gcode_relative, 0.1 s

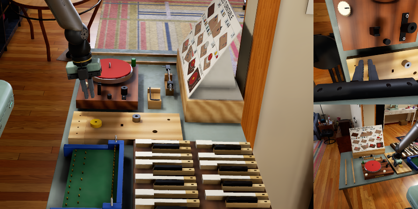R 400 162 848, 16 -6 -98, 99 0 16, 10. Base. Camera 542 -1275 1673, 5 86 -51, 100 -4 5

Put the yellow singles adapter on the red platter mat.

G91 G1 X4.8 Y-21.9 Z-2.6 A0.7 B2.7 C-0.1 S10.0
